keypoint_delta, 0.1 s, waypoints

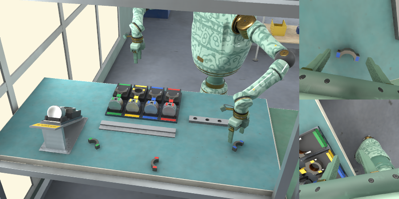R -65 991 1866, 1 100 0, 33 0 94, 50. L 428 1087 1269, 0 100 0, 71 0 71, 90. Base. Camera 1152, 0 57 82, 100 -1 0

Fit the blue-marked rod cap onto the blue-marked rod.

R500500500499500500499501500 L510519491498501501499501501 B499500499
